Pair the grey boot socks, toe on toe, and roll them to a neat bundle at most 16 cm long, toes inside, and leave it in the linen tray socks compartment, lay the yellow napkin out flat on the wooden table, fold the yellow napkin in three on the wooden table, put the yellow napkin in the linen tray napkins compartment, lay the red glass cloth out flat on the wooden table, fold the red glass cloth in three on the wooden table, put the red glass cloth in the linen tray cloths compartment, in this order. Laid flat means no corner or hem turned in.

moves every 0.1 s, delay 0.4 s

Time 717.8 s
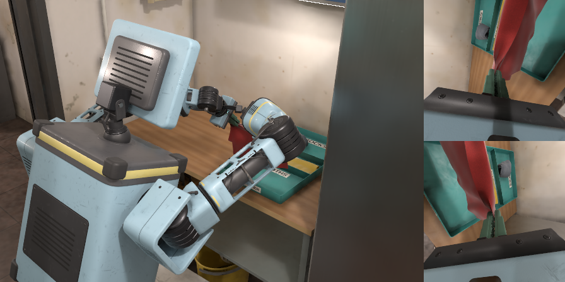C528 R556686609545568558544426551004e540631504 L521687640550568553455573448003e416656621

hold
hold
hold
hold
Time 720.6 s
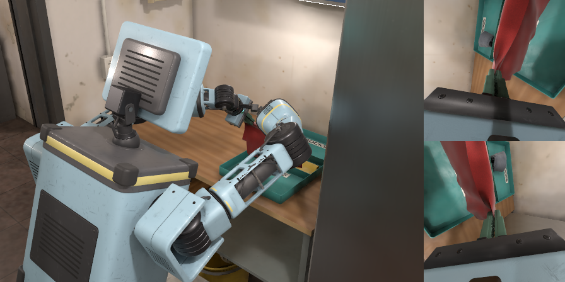C528 R569687613546568557545427551004e545636505 L535687645550569553455573449003e430657612

R506516507 L506517507
R502514503 L503515503
R501511501500501499500 L501511501
R500506500 L500505500
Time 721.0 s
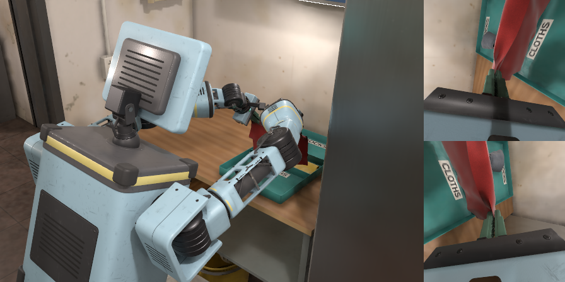C528 R576690621545569557545427552004e541644513 L542690653550569553455573449003e439659606

hold
L500500499
hold
hold
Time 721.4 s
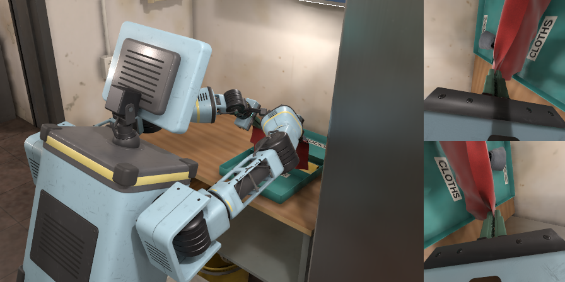C528 R577695622546568557545427551004e540648515 L543695654550568553455573449003e441662604

hold
hold
hold
hold
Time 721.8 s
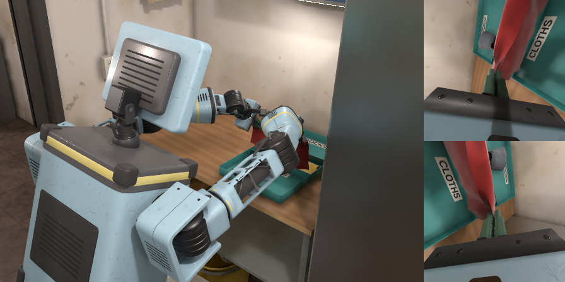C528 R577695622546568557545427551004e540649515 L543696654551568553455573449003e441662604

hold
hold
R500503499 L499502499
R499506498 L498506498
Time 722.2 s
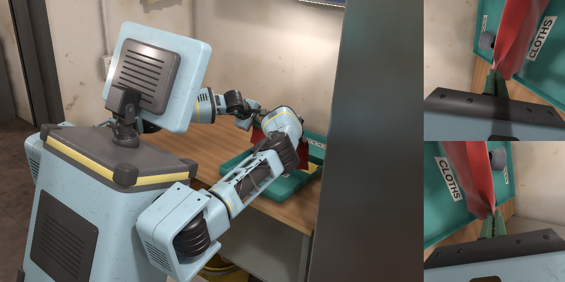C528 R577695622546568557545427551004e540649515 L543696654551568553455573449003e441663604

R498509496 L497509497
R496512495 L496512496
R495514495 L495514495
R494515495499500501500 L494515494499500501500
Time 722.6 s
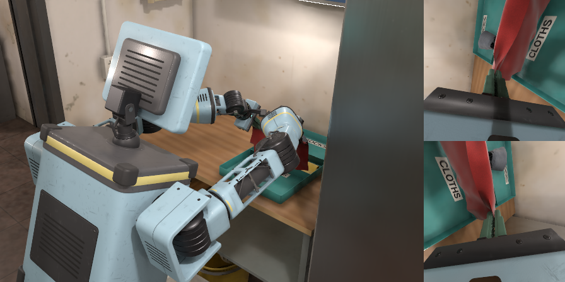C528 R577696622546568557545427551004e540649515 L543697654550568553455573449003e441663604

R494515494 L494515493
R494515493499501501500e502498497 L494515493
R493515492498501501500 L493515493499500501500
R493514492498500501500 L493515492
